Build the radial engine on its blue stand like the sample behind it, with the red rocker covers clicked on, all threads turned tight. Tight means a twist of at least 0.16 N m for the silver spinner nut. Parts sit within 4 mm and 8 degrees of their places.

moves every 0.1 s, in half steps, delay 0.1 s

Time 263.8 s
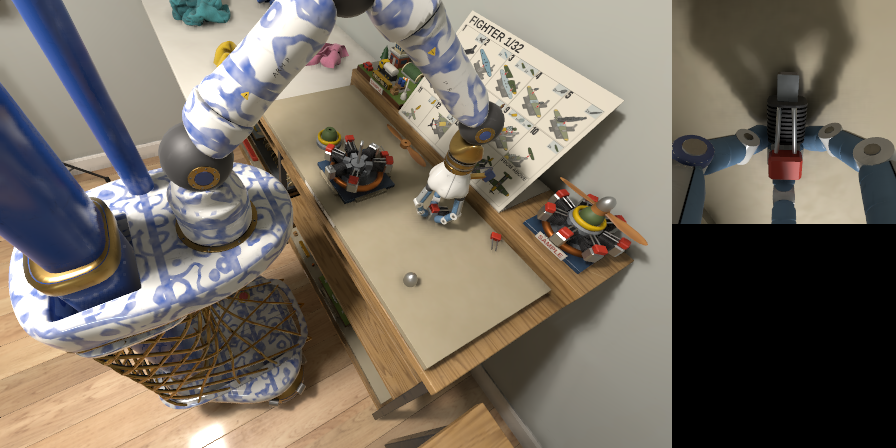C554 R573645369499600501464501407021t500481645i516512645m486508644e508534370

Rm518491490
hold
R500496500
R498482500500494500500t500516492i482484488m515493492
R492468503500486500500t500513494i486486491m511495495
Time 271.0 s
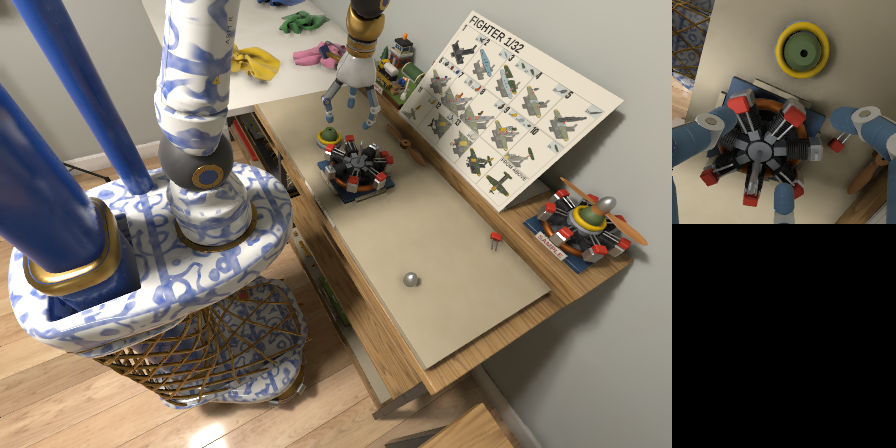C554 R519617420498600501593502538082t500451647i542524647m458525647e474515365

R457552565500488498500
R471564542500492498500
R486568521
R496556506
R500540502
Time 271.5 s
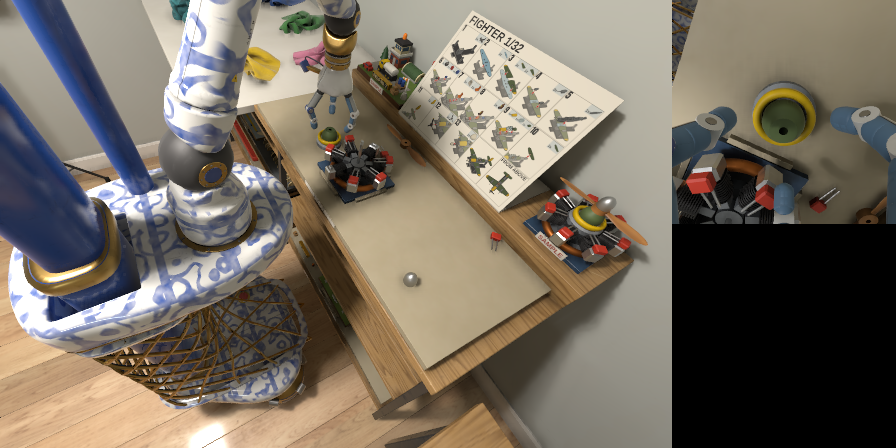C554 R511633433499600499590501545082t500451647i542524647m458525647e480520376

R500522500
hold
hold
hold
R500512498
R500524498
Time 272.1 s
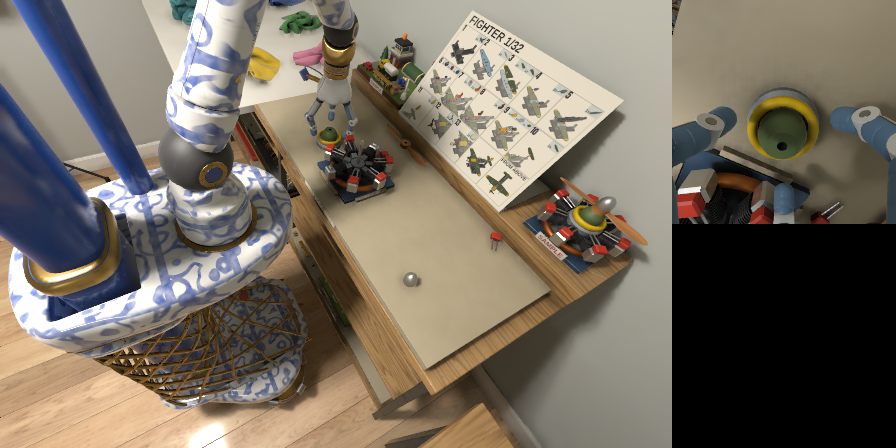C554 R511637433500600500590500544082t500451647i542524647m458525647e482521378

R500532500
R502534500
R502530498m499499500
R500522498t500503500i498499500m501497500
R500514498t500505500i496498500m503496500
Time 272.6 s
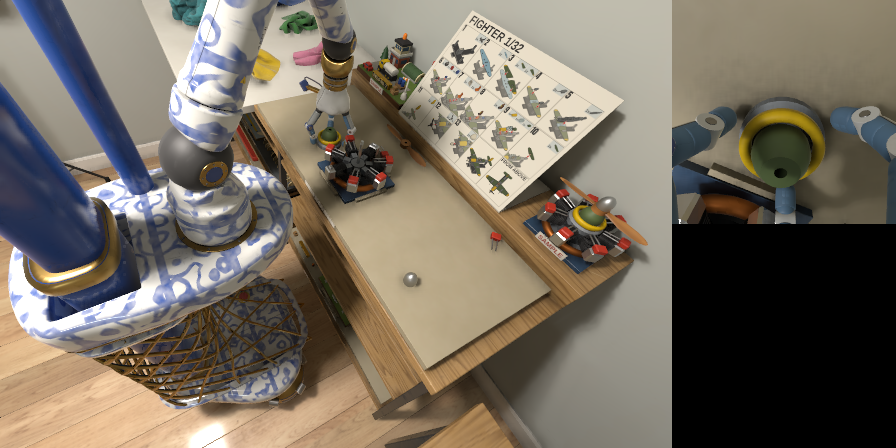C554 R512645433500600500589500545081t500451647i542524647m459526647e486524382

R500508496t500505500m504496500
Rt500505500i496497500m504496500
Rt500505500i496498500m504496500
R500502498t500501500m500499500
Rt500499500i495498500
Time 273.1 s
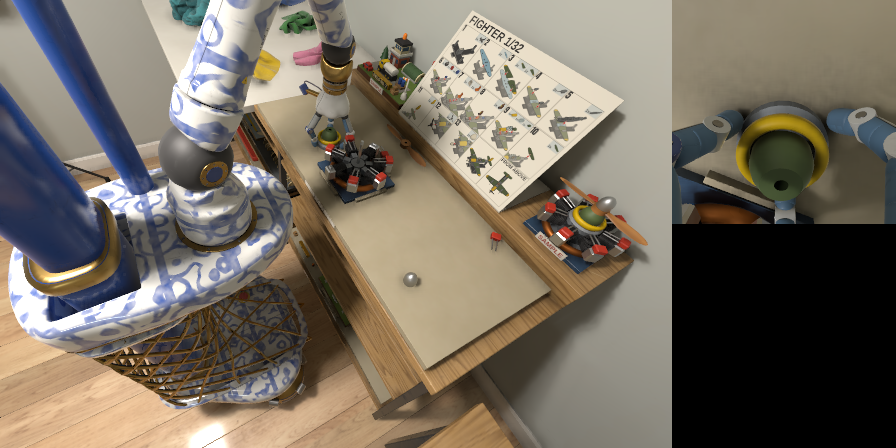C554 R511647433500600500589500545072t500457647i539523647m463523647e486525383

Ri495498500
hold
Rt500503499i497498499m503497499
Rt500507499i492495498m509494498
Rt500511498i487493497m513491497
Ri487493497m513491497
hold
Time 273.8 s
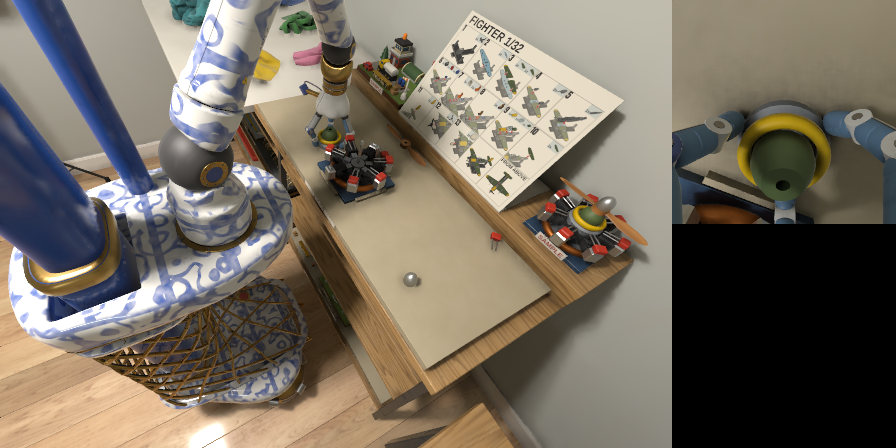C554 R512647433500600500589500545067t500458646i536521646m465522646e486525383

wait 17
R500500498
hold
hold
R500496498
R500484498
R500466498
R500442498
R503424492
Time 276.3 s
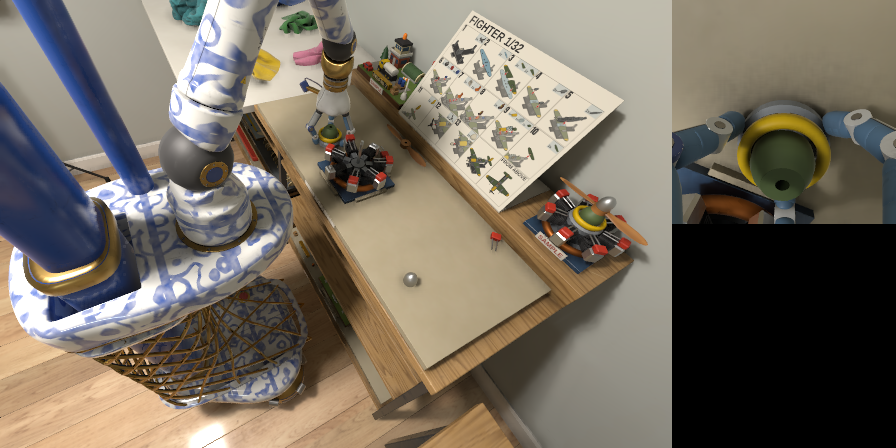C554 R512644432500600500590500545067t500458646i536521646m465521646e485523381

R512416479
R521416463
R528424448
R533436436
R539448429
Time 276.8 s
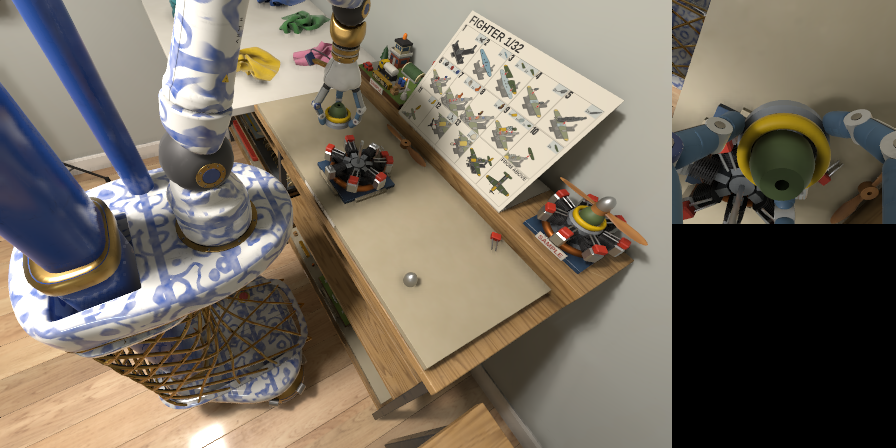C554 R516622425500600501590500545067t500458646i536521646m465521646e475516369

R544462423
R542480423
R537496431
R528510450
R516518469
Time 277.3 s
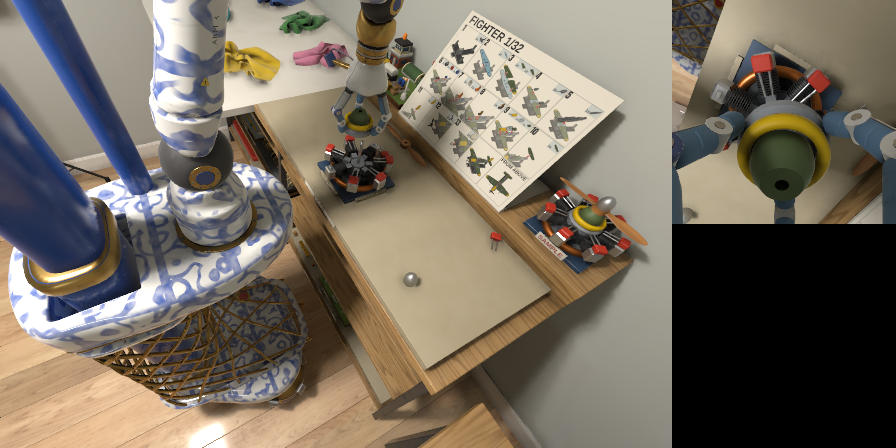C554 R526614405499600501590500545067t500458646i536521646m465521646e470513360

R507514486t500510498m513493497
hold
hold
hold
R500502500
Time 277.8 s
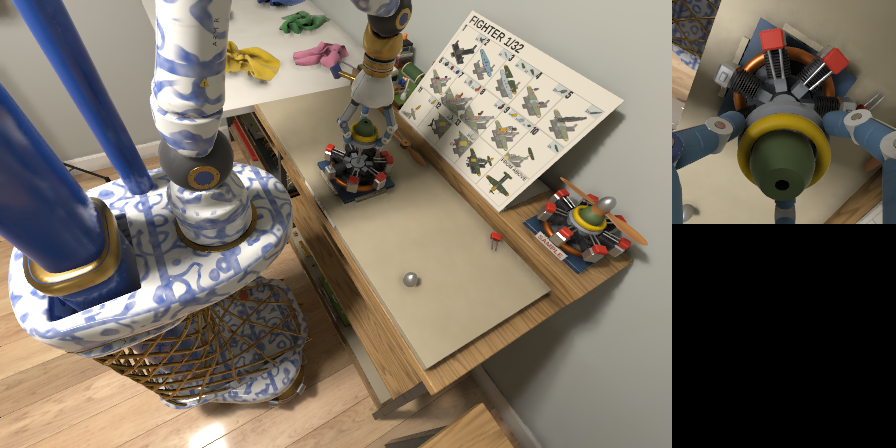C554 R529617401499600500590500545067t500459646i536521646m465521646e471514360

R502506500498500498500
R502508500
R500512500
R500514500
R500514500
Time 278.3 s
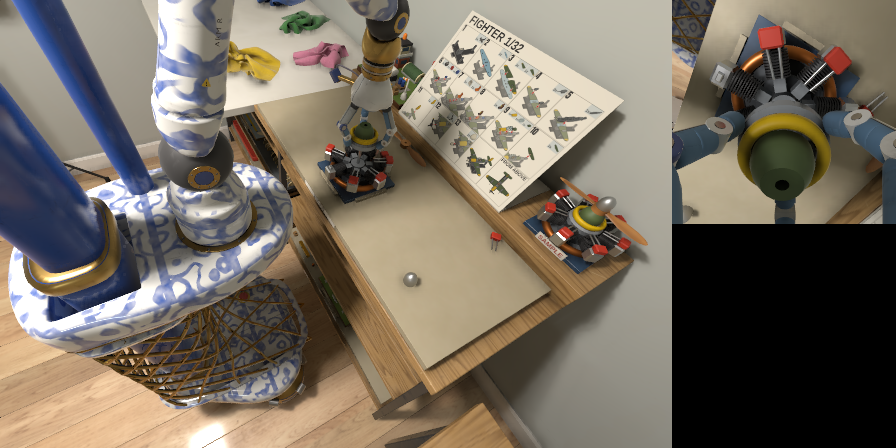C554 R529619401500600500590500544067t500459646i536521646m465521646e472514361

R500514500
R500512500
R500506500
hold
hold
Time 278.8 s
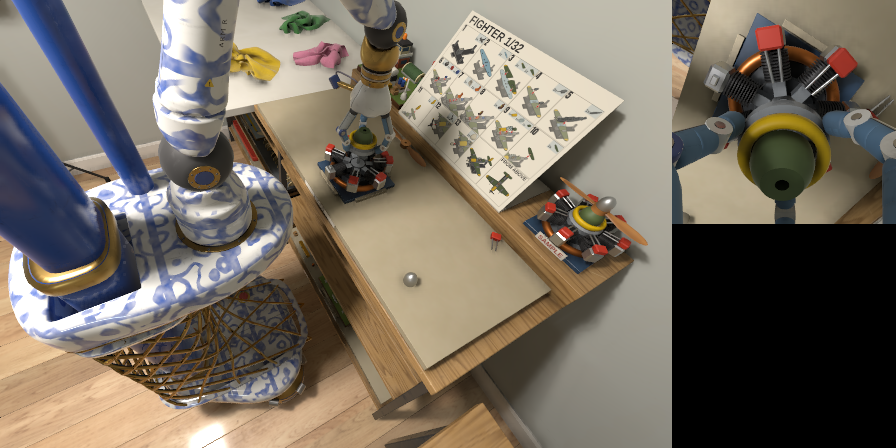C554 R529622401500600499590500545067t500459646i536521646m465521646e474514361

R500508500
R500514500
R500510500
hold
hold
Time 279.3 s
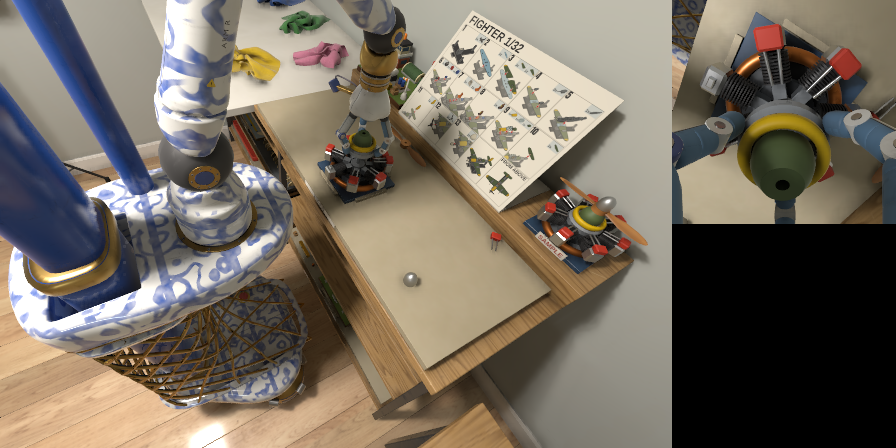C554 R529625401500600499590500545067t500459646i536521646m465521646e475515362

R500508500
R500516500
R500512500
R500504500
hold
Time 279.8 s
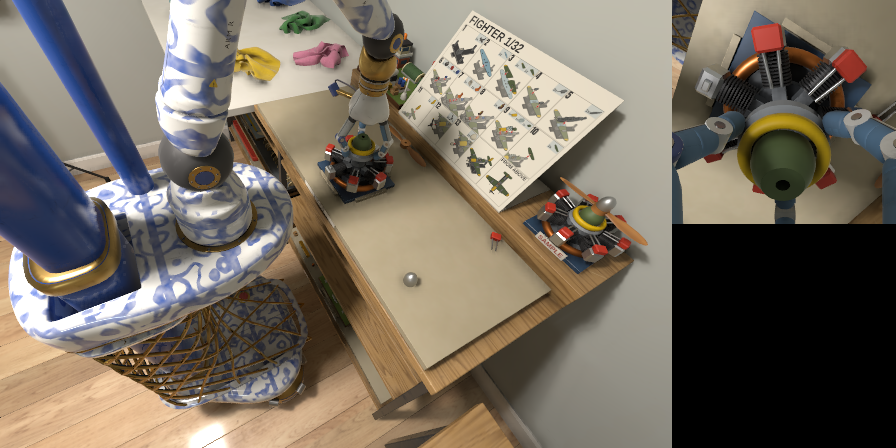C554 R529627401500600499590500544067t500459646i536521646m465521646e476515363

hold
R500516500
R500532500
R500532500
R500524500t500508499i491496499m509494498
R500512500t500503500i497499500m503498500
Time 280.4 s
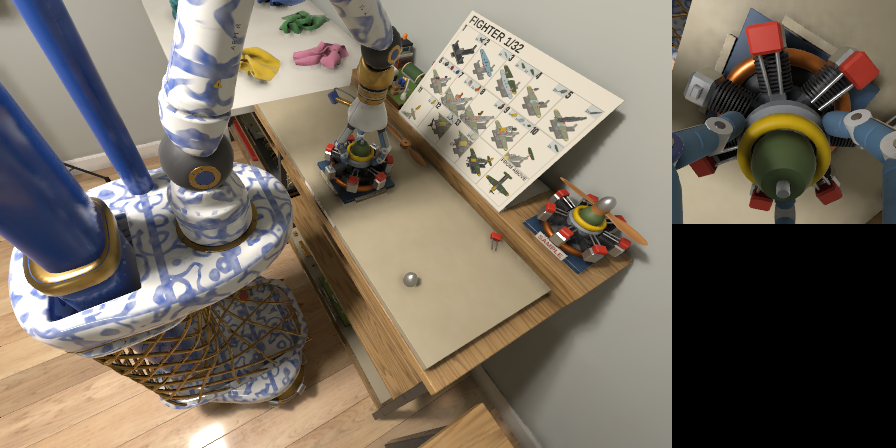C554 R529632401500600499590500544067t500459646i536521646m465521646e480516364

Rt500499500i501500500m499500500
Ri501500500m499501500
Rt500498500i502501500m499501500
Rt500497500i502501500m498501500
Rt500496500i503502500m498501500
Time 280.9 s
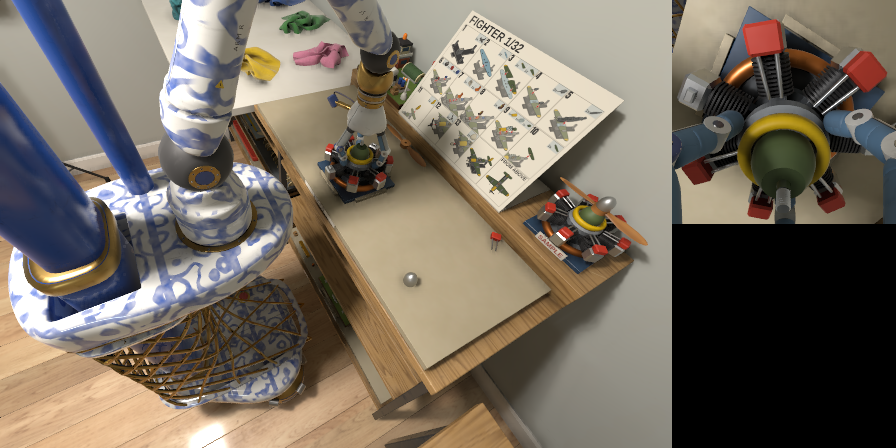C554 R529634401500600499590500544070t500457646i537521647m463522647e481517365

Ri504502500
Rt500497500i504502500
Ri502501500
hold
Ri499499500
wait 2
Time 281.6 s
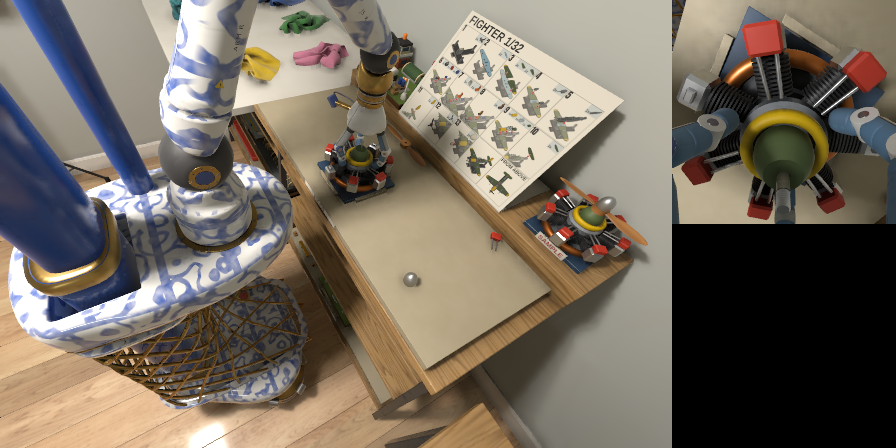C554 R529634401500600499590500544076t500453646i540523646m462523647e480517365

R500490500
R500480500t500502501i498499500m502498500
R500468500500502500500t500508500i493496500m507495500
R502458502500506500500t500512500i490494500m510493500
R511442511500516500500t500512500i490494500m511493500
